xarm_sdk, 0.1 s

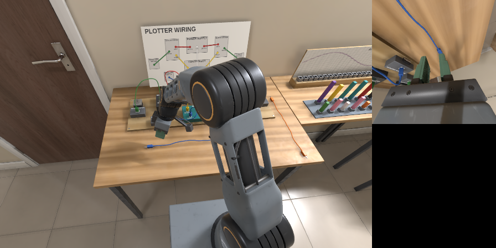R 460 210 87, -7 28 -96, -95 28 15, 24. Base. Head -7 52. Camera 15 158 692, 62 -7 -78, -11 -99 0
arm.set_servo_cartesian([460.4, 209.8, 87.1, 171.0, 14.2, -108.7])
arm.set_gripper_position(215)
base.move(0.0, 0.0, 0.0)
head.move(-6.5, 51.5)

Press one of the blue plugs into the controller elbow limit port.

arm.set_servo_cartesian([453.4, 242.5, 70.3, 177.8, 12.7, -93.6])
